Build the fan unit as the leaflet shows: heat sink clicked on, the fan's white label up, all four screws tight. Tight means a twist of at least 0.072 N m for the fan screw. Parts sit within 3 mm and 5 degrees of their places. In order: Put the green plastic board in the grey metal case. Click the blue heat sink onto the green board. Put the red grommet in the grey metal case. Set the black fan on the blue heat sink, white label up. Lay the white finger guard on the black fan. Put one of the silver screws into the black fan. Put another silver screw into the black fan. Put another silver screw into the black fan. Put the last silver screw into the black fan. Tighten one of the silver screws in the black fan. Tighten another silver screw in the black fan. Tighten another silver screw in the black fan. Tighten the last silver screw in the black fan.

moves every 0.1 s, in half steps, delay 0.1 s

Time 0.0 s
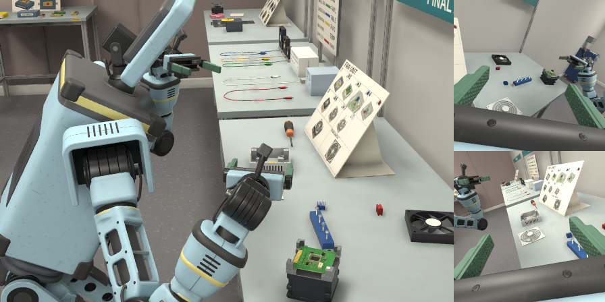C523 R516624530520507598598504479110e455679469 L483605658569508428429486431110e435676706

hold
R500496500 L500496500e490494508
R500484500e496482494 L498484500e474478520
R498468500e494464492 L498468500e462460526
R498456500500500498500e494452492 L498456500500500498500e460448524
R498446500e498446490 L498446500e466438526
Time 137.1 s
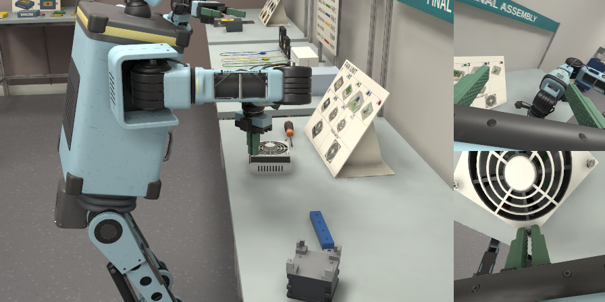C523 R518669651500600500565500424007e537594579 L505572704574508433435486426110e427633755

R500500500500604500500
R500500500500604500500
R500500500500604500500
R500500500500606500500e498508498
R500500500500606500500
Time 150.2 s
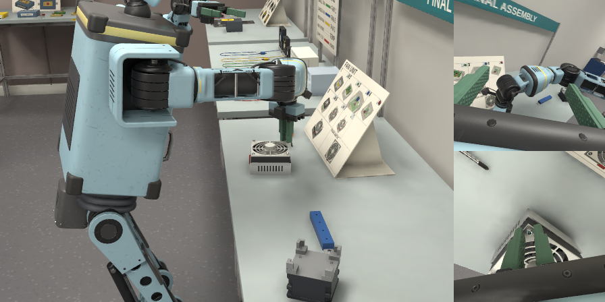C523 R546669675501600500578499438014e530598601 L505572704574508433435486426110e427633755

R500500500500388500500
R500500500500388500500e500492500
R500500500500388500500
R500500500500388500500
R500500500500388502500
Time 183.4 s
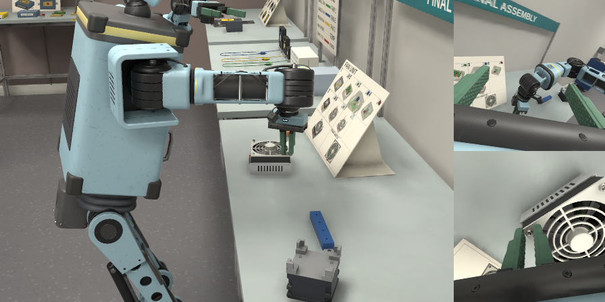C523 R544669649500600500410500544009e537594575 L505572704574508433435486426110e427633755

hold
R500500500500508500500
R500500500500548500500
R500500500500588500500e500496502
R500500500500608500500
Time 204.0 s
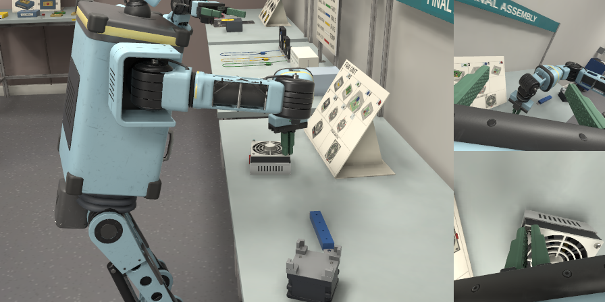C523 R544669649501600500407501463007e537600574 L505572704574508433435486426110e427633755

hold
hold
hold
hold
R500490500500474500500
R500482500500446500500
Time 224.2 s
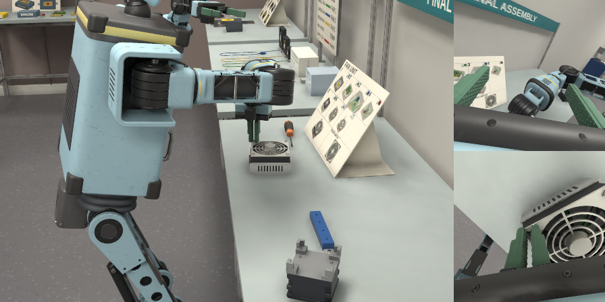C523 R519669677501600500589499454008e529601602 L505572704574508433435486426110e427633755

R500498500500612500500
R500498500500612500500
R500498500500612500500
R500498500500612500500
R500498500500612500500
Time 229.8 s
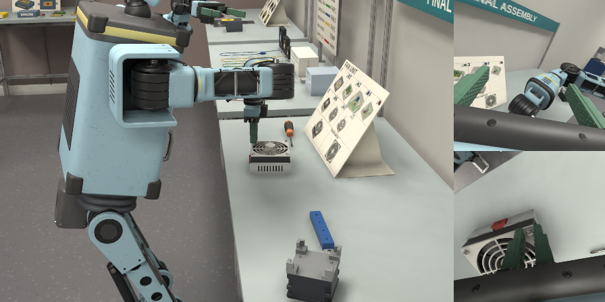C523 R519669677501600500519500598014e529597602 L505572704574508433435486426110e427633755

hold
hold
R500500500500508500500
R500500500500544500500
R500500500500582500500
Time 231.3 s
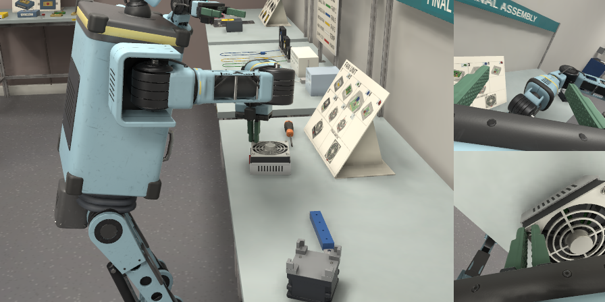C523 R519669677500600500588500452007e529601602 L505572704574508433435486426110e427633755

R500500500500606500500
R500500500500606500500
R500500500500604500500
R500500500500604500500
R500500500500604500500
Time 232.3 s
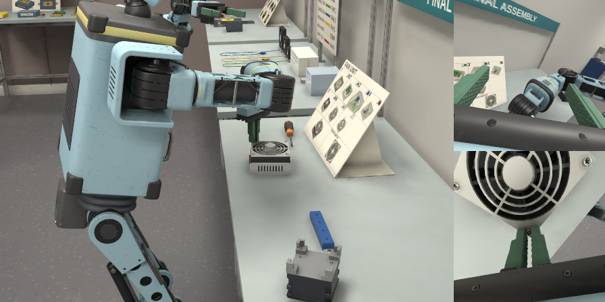C523 R519669677501600500423500436007e529605601 L505572704574508433435486426110e427633755

R500500500500504500500
hold
R500500500500500500510
R500500500500500500506
hold
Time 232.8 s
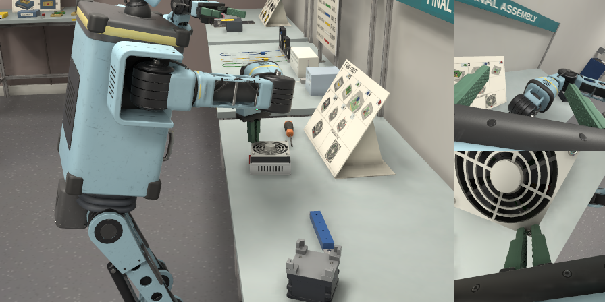C523 R519669677501600500417500444016e529605601 L505572704574508433435486426110e427633755

hold
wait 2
R500500500500454500500
R500500500500408500500
R500500500500390500500
R500500500500396500500
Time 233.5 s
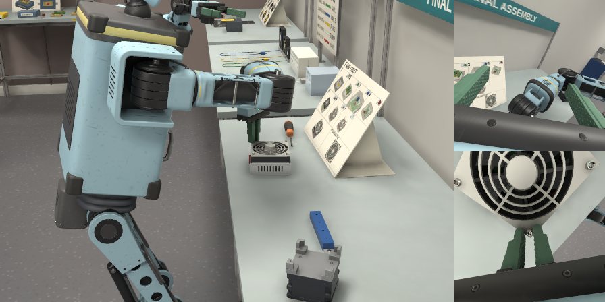C523 R519669677501600500440500420013e529604601 L505572704574508433435486426110e427633755

R500500500500434500500
R500498500500476500500
hold
R500500500500500500486
hold
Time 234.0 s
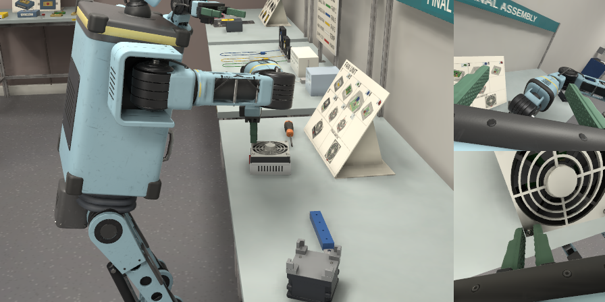C523 R519669677501600500486500401013e529603601 L505572704574508433435486426110e427633755

hold
hold
R500500500500508500500
R500500500500546500500
R500500500500588500500e500502500
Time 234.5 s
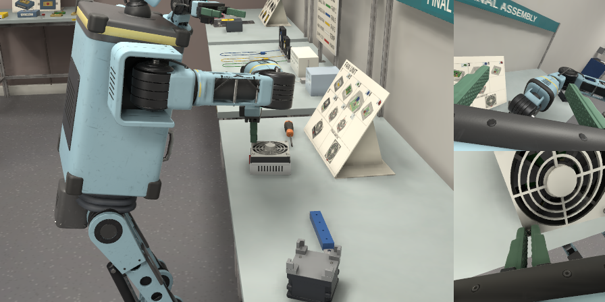C523 R519669677501600500484500401007e529603601 L505572704574508433435486426110e427633755

R500500500500608500500
R500500500500604500500
R500502500500566500500
R500500500500524500500
hold
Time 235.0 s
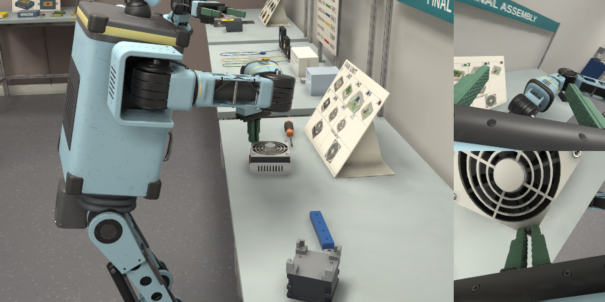C523 R519669677501600500418500442007e529604601 L505572704574508433435486426110e427633755

hold
R500500500500500500510
R500500500500500500506
hold
hold
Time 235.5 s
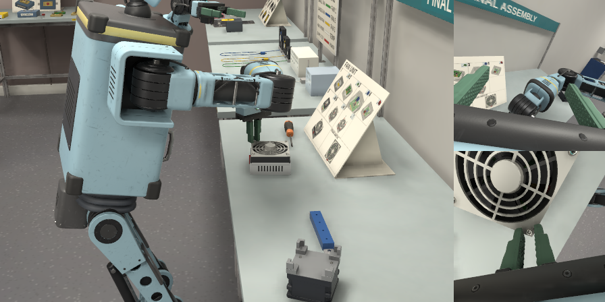C523 R519669677501600500417500444013e529604601 L505572704574508433435486426110e427633755

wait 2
R500478498500498500500
R502454494498488498536
R507444480493458491500
R509448465487430487500
R511454459487414483500
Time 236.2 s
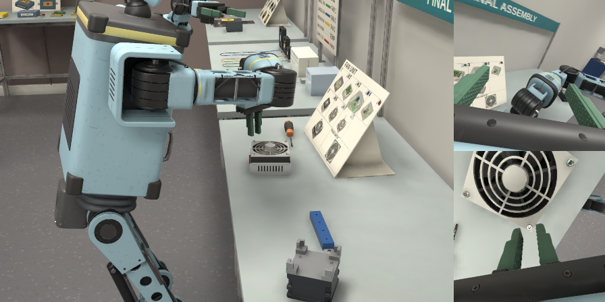C523 R520661675504600498426501433027e530599600 L505572704574508433435486426110e427633755

R515462459489410479500
R515466461492410477500
R515468463496410476500
R512470467500410476500e516456441
R510474469504410478500e515460429
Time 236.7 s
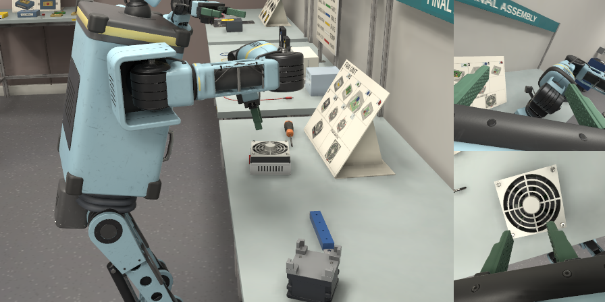C523 R524650665526597501500501400049e534588591 L505572704574508433435486426110e427633755

R508476469508410478500e514472413
R506480470511416481500e513484405
R506484478511432487500
R503490484507452490500
R501492492504474494500
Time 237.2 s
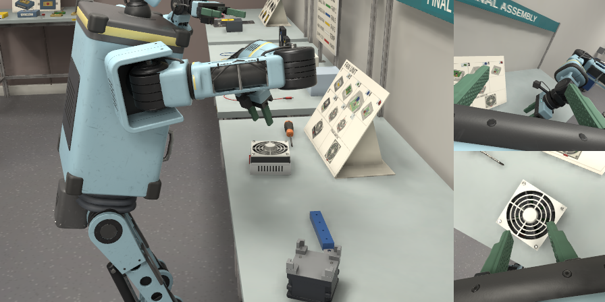C523 R526644657531590532571501429049e538581569 L505572704574508433435486426110e427633755

hold
hold
hold
hold
hold
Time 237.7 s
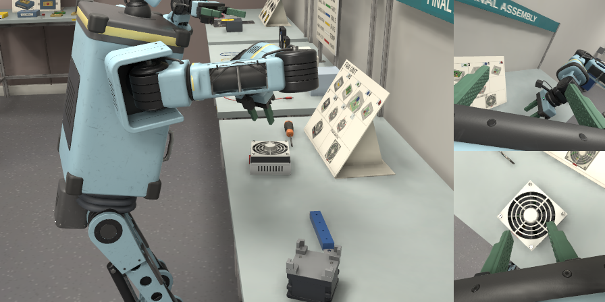C523 R526643656529588537578500438049e538581565 L505572704574508433435486426110e427633755

hold
hold
hold
hold
hold
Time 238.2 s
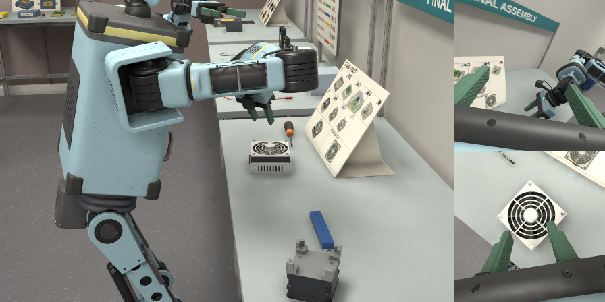C523 R526643656529588537578500438049e538581565 L505572704574508433435486426110e427633755

done
